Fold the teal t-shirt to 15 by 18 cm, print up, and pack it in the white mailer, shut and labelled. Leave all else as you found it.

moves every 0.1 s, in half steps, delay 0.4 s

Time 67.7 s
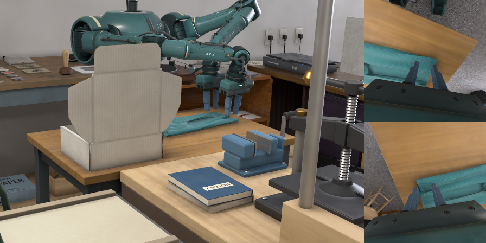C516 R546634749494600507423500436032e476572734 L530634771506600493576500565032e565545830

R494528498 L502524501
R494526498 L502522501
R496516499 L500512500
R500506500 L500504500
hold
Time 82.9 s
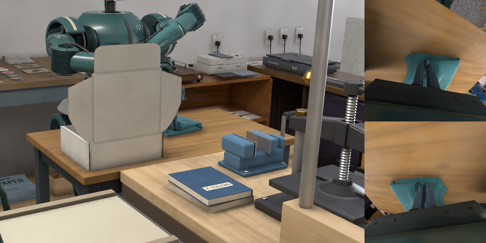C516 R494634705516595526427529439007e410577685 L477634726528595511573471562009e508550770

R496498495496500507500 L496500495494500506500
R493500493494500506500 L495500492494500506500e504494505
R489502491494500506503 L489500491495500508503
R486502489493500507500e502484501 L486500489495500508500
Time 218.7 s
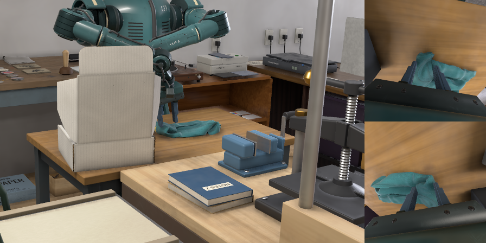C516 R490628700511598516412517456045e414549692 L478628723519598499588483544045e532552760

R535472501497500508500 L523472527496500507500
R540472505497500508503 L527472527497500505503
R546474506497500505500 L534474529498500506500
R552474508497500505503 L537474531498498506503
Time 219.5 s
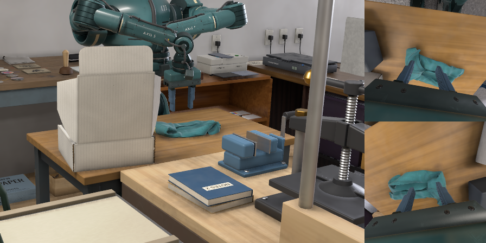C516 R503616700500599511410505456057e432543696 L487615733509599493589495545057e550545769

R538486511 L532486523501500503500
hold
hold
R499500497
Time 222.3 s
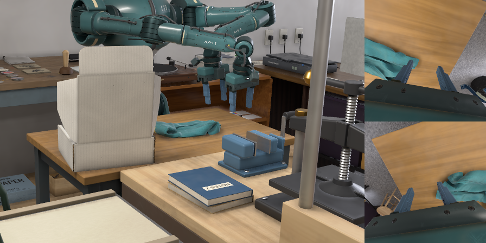C516 R551621721503599514416510446060e476557726 L532621749514599497583490555060e577547802

R485500479496540507500e492488487 L498508489491510503495e501504506
R484500480497538508495e494486491 L498510489491510503500e503506509
R486500481498538506500 L498510489491510503497
R485500483497538505495 L498510489491510503500
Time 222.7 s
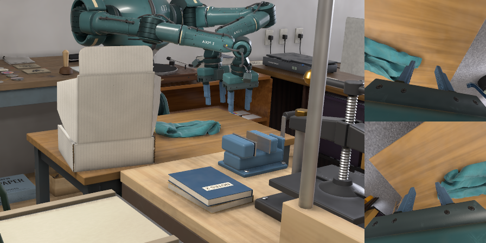C516 R549621715503599511404506472047e473556723 L532623747511599490587496549049e578549803

R484500485497538505500 L498512489491510503496
R481500485497540505495 L499512490491510503500
R482500488497538505500 L498512492491510503497
R480500490498536506495 L498512492492510502500
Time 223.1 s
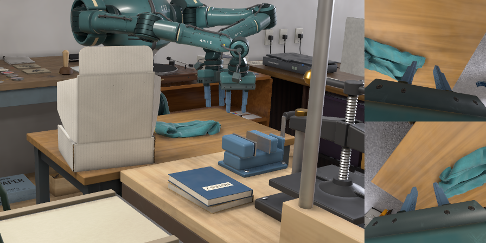C516 R545621711501600508400501500037e471554720 L531625744507598483591501542043e579550805

R480504490502534508500 L499512490492510502500
R478508490502532508495e493496493 L499514490
R479510491502532508500e492494495 L501516491
R478512493502532508495 L500518493
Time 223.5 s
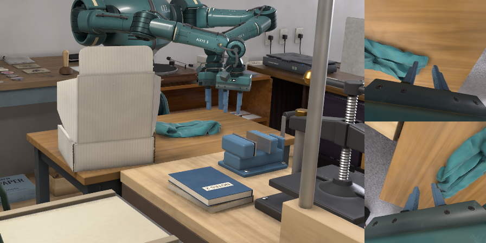C516 R541621708500600505404498529027e468552717 L531628742503597476593506535036e580553807

R478514493502532508500 L502518494499500502496
R477518495502532508495 L502520494
R478518497502532508500 L503522492500500500500
R477520499502532508497 L501522491
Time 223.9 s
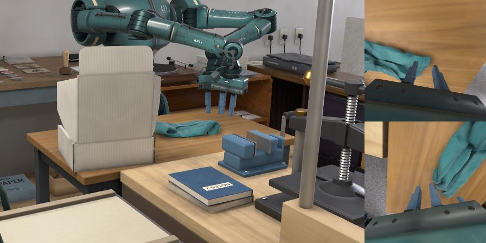C516 R537623706496600507414493551017e467552715 L531631740502596473594507532036e580555806

R478518497501530506500 L502520494
R485512497501518503497 L502514497
R496504499501506503500
hold
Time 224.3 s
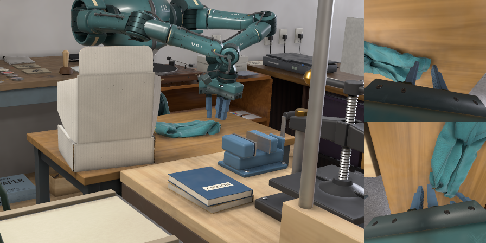C516 R532627706492599510430487570007e465554713 L531635738501596473595508532032e579558805

hold
R496510507
R491520513
R490524512 L500502500
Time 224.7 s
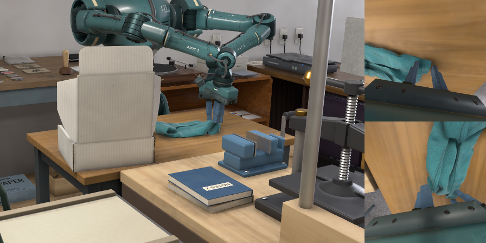C516 R529629705490599512439485578000e464554712 L531637738501596473595508532032e579559805

R492522509e497500498
R496520507 L500504500
R498518506
R497518505 L502504501
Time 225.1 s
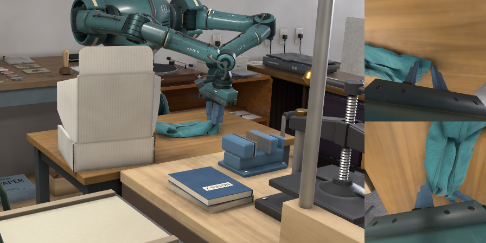C516 R528631707490599512439485577000e463555711 L531637738501596472595508532032e579559805

R498516503
R497514501
R500512500 L500502500
R500508500
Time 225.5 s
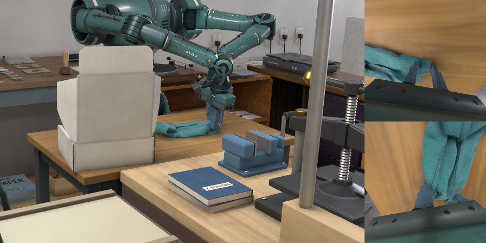C516 R527636709490599512439485577000e463556711 L531638738501596472594508532032e579559805

hold
hold
R500502500 L500502500
R500504500 L500504500
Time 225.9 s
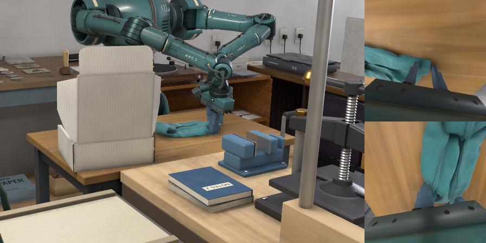C516 R527639709490599512439485577000e463558711 L532638738501596472594508532032e579559805

R500504500
hold
hold
R500502500 L500502500
R500504500 L500504500
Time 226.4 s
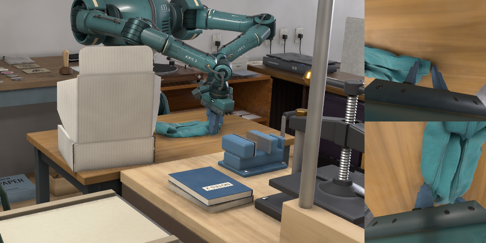C516 R527639709490599512439485577000e463558711 L532639738501596472594508532032e579559805

R500504500
hold
hold
R500502500 L500504500
R500504500 L500506500
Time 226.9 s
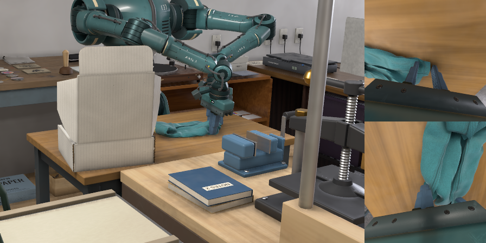C516 R527640709490599512439485577000e463559712 L532639738501596472594508532032e579560805

hold
hold
hold
hold
R500502500498500499500 L498506499500500500495
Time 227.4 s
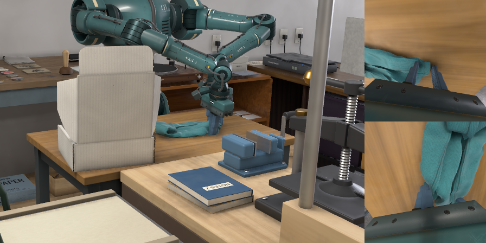C516 R527640709490599512439485577000e463559712 L532639738501596472595508532032e579560805

R500504500498500496500 L496506499
R501504498 L494504498
L492504497501500503495
R504504498500496500500 L492504497
R506504494500492500500 L494504498499500502495
R510504492500486500500 L492504497
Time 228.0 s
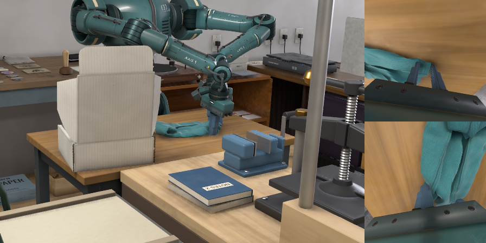C516 R527641709492599511438487578000e462558711 L532639738502596472594507532028e579560804

R514504490500482500500 L495504497500500500495
R517504489500478500500 L495504497
R517504489498474499500 L497504498502500501496
R517504492498474499500 L497504498
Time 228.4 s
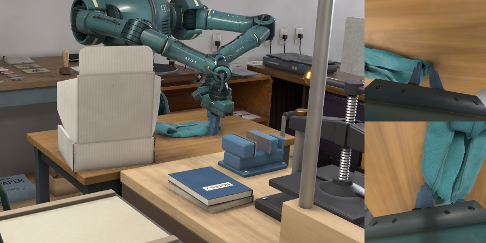C516 R528641708492599510435487575000e463560712 L530639737502596472594508532018e578560803

R516504494500474500500 L500504500500500500497
R516504498500474500500 L500504500
R516504501500476500500 L502504501500500500497
R517504504500474500500 L501504503503500499500
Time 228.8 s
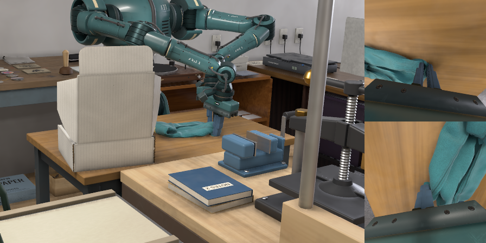C516 R531641706490599508424487563000e467562716 L529639737501596472594508532009e578560802

R517504506500474500500 L500504507
R517504506500472500500 L499504509503498499500
R518504509500472500500 L498502511504498501500
R518504509500470500500 L497502512504498501505
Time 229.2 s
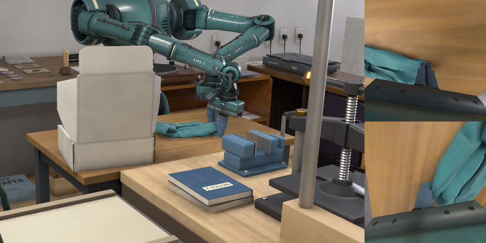C516 R534641705489599507414487549000e472565721 L529639737501596472594508532004e578560802

R517504511498468499500 L497502512504500501500
R515504514498466499500 L498502513504500501500
R514504519500464500500 L498500513506498502500
R512504522500462500500 L496500514506498502500
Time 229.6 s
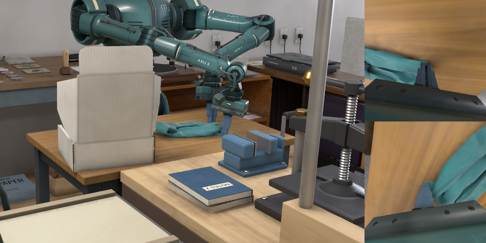C516 R538641707487599504406487530000e476568729 L528639739501597474594508533004e578560803

R510504525501460498500 L496500514504498501500
R504504524501462498500 L497500512506498499500
R501504524502468501500 L497498512
R500504522502472501500 L497498512504498501500e501488498
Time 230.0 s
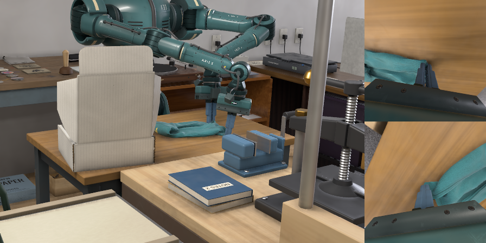C516 R541641709487599500401487506000e479569733 L528639741501597478594507534004e578560803

R497504519500476500500 L498498511504498501500e499494497
R495504516500480500500e494486484 L496500509e497498501
R494504517500482500500 L496500509504500501500
R492504519502486501500 L499500509
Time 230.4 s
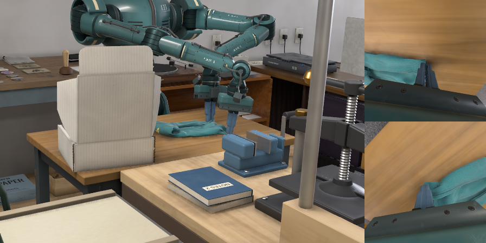C516 R542641714487599497403487481000e478567730 L527639744501598481593506535004e578559803

R492504516502490501500 L498500506502498501500
R495504508 L499500504502498501500
R497504505500498500500
L500500500
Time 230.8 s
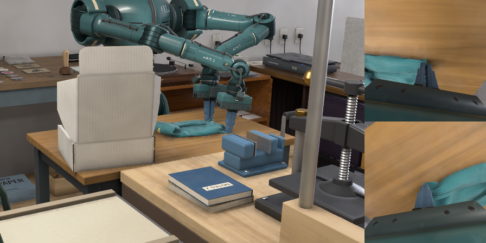C516 R541641718488599495406487467000e476564727 L526639746501599484593505536004e578558803

hold
hold
hold
R502504504502496497500
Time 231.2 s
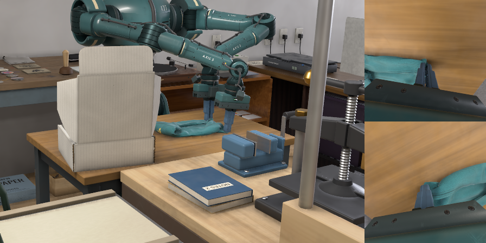C516 R540640719488599495408487464000e475563726 L526639747501599484593505537004e578559803

R508504510503494492500
R513504513505494489500
R515504514504492486500
R515504514505492484500
R513502516505492484500
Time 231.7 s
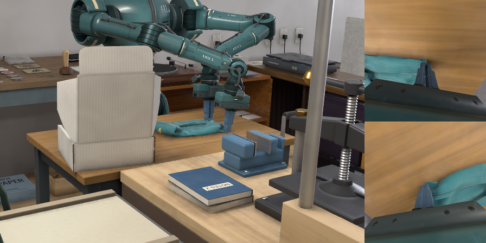C516 R541641720491600496408490462000e474563725 L526639747501599484593505537004e578558803

R513502513504492486500
R511500512504494491500
R507494507502496494500
R502488504501498498510
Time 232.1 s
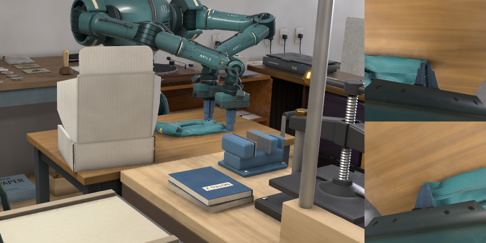C516 R544641723502600498410501457000e472562721 L526639747501599484593505537004e578558803

R497482501
R496480499502498501522
R493480500502496504500
R491478499502496504515
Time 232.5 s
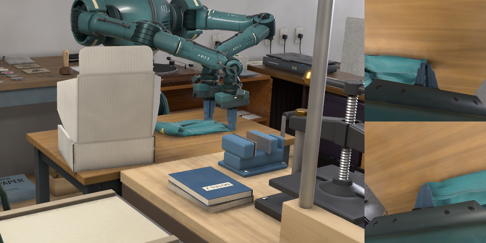C516 R545639725506600500412506454000e471561719 L526639747501599484593505537004e578559803

R491478499501496503500
R493480500501498503500
R496490502502498501500e499488497
hold
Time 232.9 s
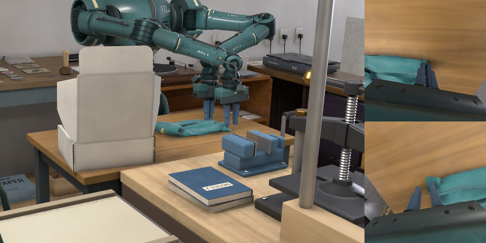C516 R544635725505600501412505452031e470559718 L526639747501599484593505537004e578558803

hold
R500500500
hold
R498508499498500503500
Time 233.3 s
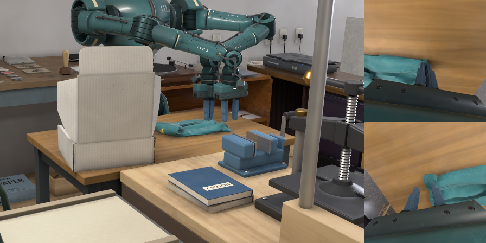C516 R543632725504600502413504451031e469556717 L526639747501599484593505537004e578558803

R497514498496500507503
R497522498495500508500
R496524495493500510500
R495522497496500509500
R497516498496500507500
R498510499497500505500
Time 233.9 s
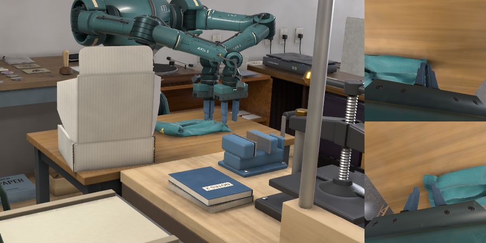C516 R542634724501600500413501451034e471558720 L526639747501599484593505537004e578558803

hold
hold
hold
R500504500
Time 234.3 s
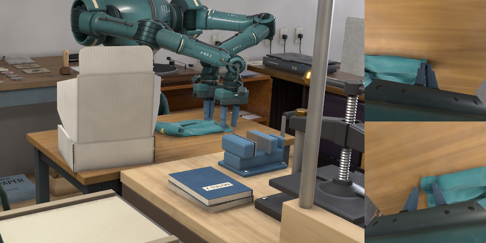C516 R542638724495600497413494451034e473561723 L526639747501599484593505537004e578558803

R500508500
hold
hold
hold
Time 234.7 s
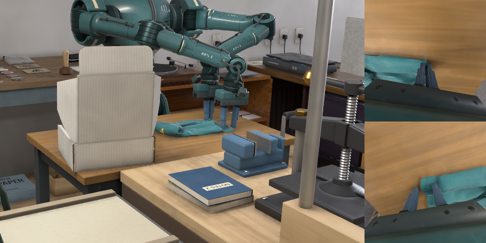C516 R541639724494600497413493451034e474561723 L526639747501599484593505537004e578558803

hold
R500504500
hold
R500504500
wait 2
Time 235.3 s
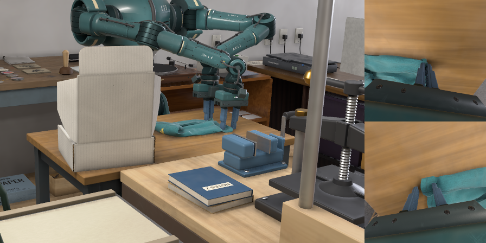C516 R541640724494600497413493451034e474562723 L526639747501599484593505537004e578558803

hold
R500504500
R500506500
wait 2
R498504499500500500497
R497504498500500500495
R495504497501500498495
R497504498501500498495
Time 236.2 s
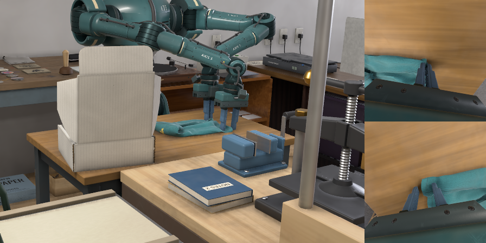C516 R541640724494600496413493451034e474562724 L526639747501599484593505537004e578558803

R497504498500500500495
R497504498500500500495
R495504497
R495504497501500498495
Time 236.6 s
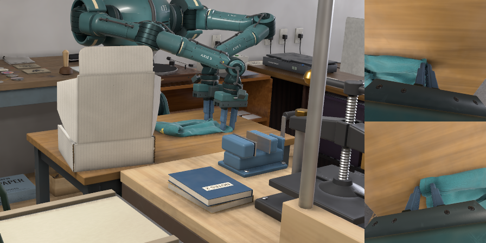C516 R541640723494600496413493451024e473562723 L526639747501599484593505537004e578558803

R495502497
R497502498500500500496
R495504497
R495504497500500500497
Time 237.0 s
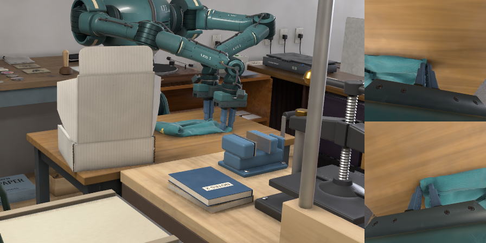C516 R540640723494600496413493451014e472561721 L526639747501599484593505537004e578558803

hold
R499502497500500500497
hold
R500504500
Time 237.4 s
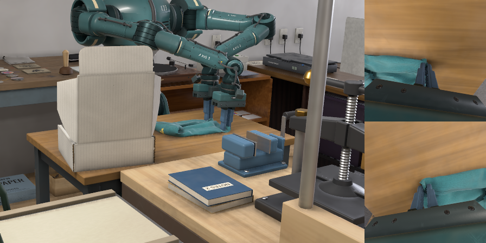C516 R539640722494600496413493451005e471561720 L526639747501599484593505537004e578558803

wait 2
R500492500502502501505 L500490500
R498480499502502504500 L500478500501498503500
R498470499504504505500e501480503 L498470499501496506500
R497462501503504507500 L498466499500494507500
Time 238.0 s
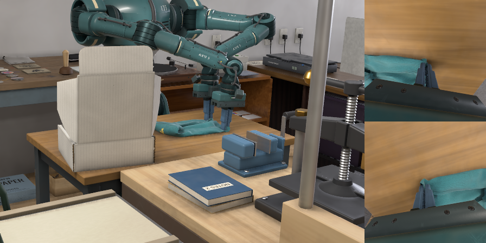C516 R539640722493600496413492451003e471561720 L526639747501599484593505537004e578558803

R498458499502504508500 L498462499500494507500
R500458500503504507500 L498460499500494507500
R500458500505504508500 L499462497500496507500
R497462501503502507500 L498464499500496507500
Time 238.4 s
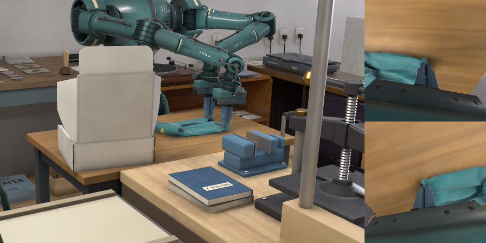C516 R538635722491600498412491453003e472558721 L526634747498599485592508539004e579556805

R497466501503502507500 L500468500501496506500
R498474499501504506500 L500474500499496504500
R500484500 L498486499
hold
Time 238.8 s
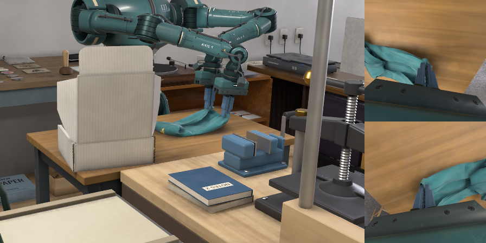C516 R538626722485599501412487455003e473555722 L525625747494599484590512542004e580553808

R500500500 L500500500
hold
hold
hold
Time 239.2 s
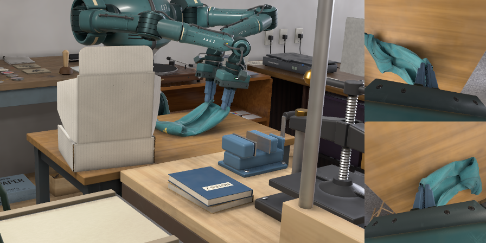C516 R538621722482598502411485456003e474553723 L525621747491598484589515544004e581551809

R497476498 L497476498
R492452495 L492452495
R487440494e489458488 L487442494
R486444496502500501500 L487444494e493468493
R487446494 L488446492e490468489
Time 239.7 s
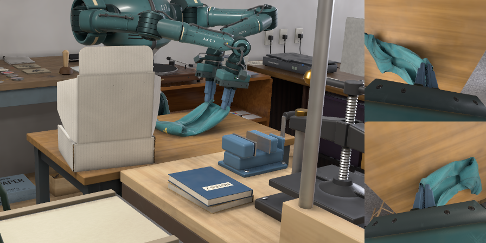C516 R538620722482598502411485456003e473552723 L525619747491598484589515544004e581551809

R485448493 L487448491e492470490
R484452492 L485454493e490474489
R484456492 L484456492
R484458492 L482458491
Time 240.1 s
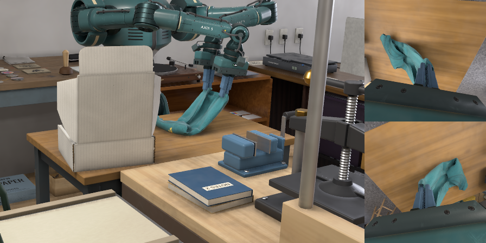C516 R535608721482598502411485456003e470544720 L522607746492598484589515544004e579544808

R482460491 L482460491
R480460490 L482460488
R479462489 L480462490501500498500
R478464490501500498500 L479464489
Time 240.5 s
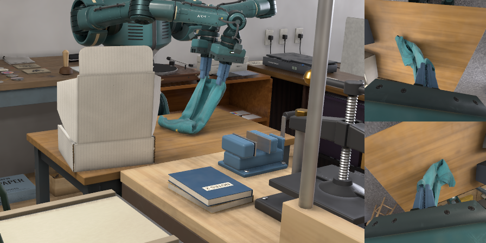C516 R531598719483598502411485456003e466538718 L519597744491598484589515544004e577539806

R476464489 L477464488501498498500
R475466486501500498500e473474487 L475466486
R475468486 L475468486501500498500
R474470485502500497500 L474470485
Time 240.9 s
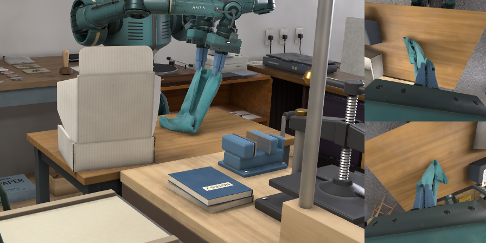C516 R527590717483599503411486456003e461534714 L514589742492599485589514544004e574535801

R473472487 L472472484502500497500
R471474486502500497500 L472474484502500497500
R473476487 L474478485
R482486491 L482486491501500498500
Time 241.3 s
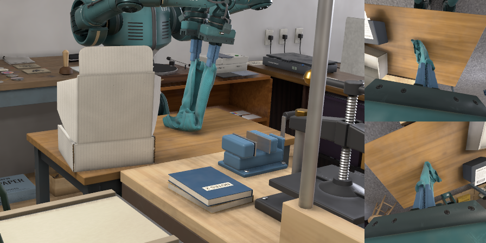C516 R521583714485599503411488456003e455529711 L509582739493599486589512544004e570530796

hold
R500500500
hold
hold
